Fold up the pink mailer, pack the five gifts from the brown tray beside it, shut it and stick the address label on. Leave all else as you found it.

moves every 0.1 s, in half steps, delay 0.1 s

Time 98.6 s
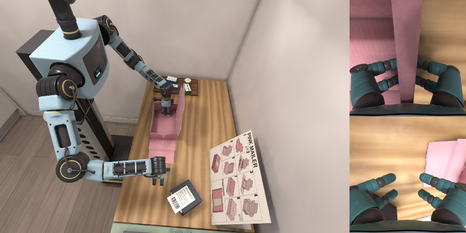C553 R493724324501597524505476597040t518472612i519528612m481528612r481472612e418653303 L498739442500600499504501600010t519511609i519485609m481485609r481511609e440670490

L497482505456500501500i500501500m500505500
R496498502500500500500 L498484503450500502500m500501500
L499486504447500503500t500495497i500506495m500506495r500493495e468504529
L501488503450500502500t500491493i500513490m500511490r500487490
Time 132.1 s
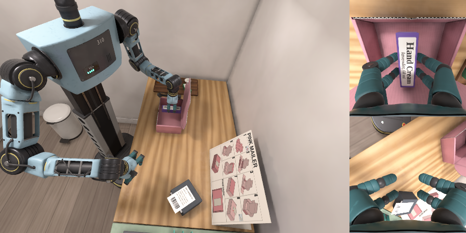C553 R465693319523590538547456577037t519474611i519526611m481526610r481474611e377645307 L507709421500600501506499600030t519522630i519476631m481477631r481523630e452661474

hold
hold
hold
hold
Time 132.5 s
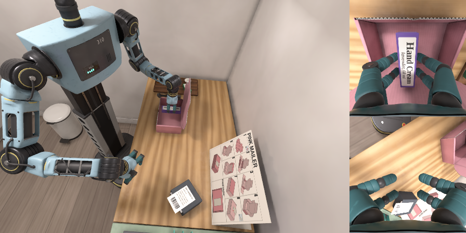C553 R465693319523590537547456577037t519474611i519526611m481526610r481474611e377645307 L507709422500600500506500600030t519522630i519476631m481477631r481523630e452661474

L501500503
L501500503
hold
hold
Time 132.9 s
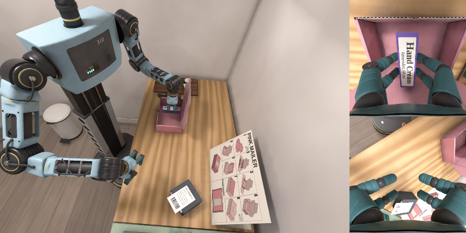C553 R465693319523590537547456577037t519474611i519526611m481526610r481474611e377645307 L507709422500600500506500600030t519522630i519476631m481477631r481523630e452661474

hold
L499524502
L499550502
L497572501
L497578501
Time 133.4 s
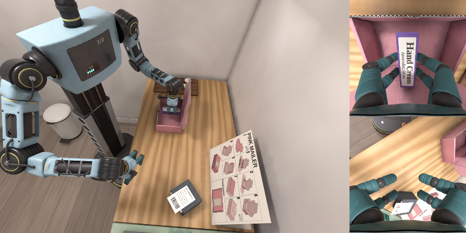C553 R465693319523590537547456577037t519474611i519526611m481526610r481474611e377645307 L507714422500600500506500600030t519522630i519476631m481477631r481523630e452661474

L497578501
L499576502t500487496m500524490
L499564502
L497550501
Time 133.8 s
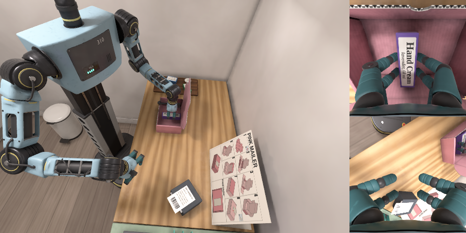C553 R465693319523590537547456577037t519474611i519526611m481526610r481474611e377645307 L507728421500600501506499600030t519522630i519476631m481477631r481523630e452662473

L496528502
hold
L499502502
hold
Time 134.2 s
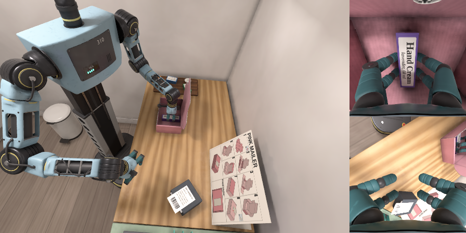C553 R465693319523590537547456577037t519474611i519526611m481526610r481474611e377645307 L507732421500600500506500600030t519522630i519476631m481477631r481523630e452662472

L499500502
hold
Lt500493498i500513496m500513496r500488496
L499498502t500499500i500499500m500499500r500499500
Lt500502500i500498500m500498500r500502500
Lt500504500i500496500m500496500r500504500
Lt500507500i500495500m500495500r500506500
Lt500507500i500495500m500494500r500506500
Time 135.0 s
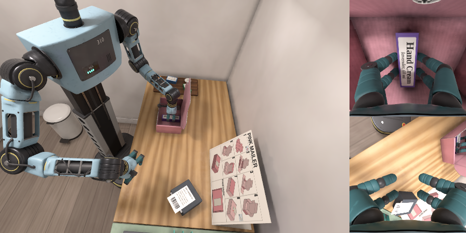C553 R465693319523590537547456577037t519474611i519526611m481526610r481474611e377645307 L507732421500600500506500600035t519525630i519474631m481474631r481525631e452662472

Lt500504500m500496500
hold
L499486502e495500497
L499464502
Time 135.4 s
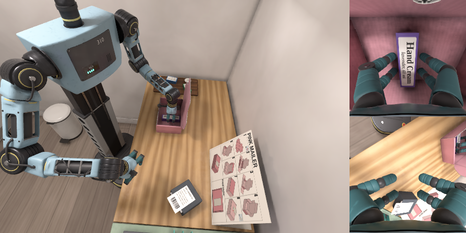C553 R465693319523590537547456577037t519474611i519526611m481526610r481474611e377645307 L507732421500600500506500600046t519531630i519469631m481469631r481531631e452662472

L499428502
L499390502t500500501
L501380527500490500500
L502402572500472500500
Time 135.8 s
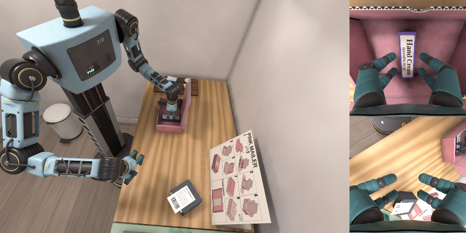C553 R465693319523590538547456577037t519474611i519526611m481526610r481474611e377644307 L507722421500600500506500600046t519531631i519469631m481469631r481531631e451661473

L502440615499456502500e456486547
L502472646501444503500e440482549
L503490659502438501500
L502500664502436501500
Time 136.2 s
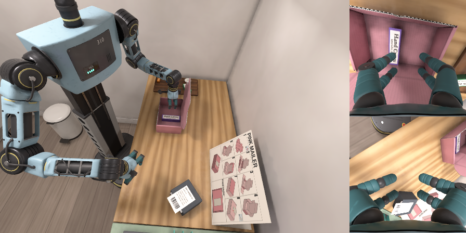C553 R465693319523590538547456577037t519474611i519526611m481526610r481474611e377645307 L508709436500600499486501599046t519531631i519469631m481469631r481531631e445659481

L504502665503436499500
L503502666503436499500
L503502666503436499500
L503502666503436499500e476490510
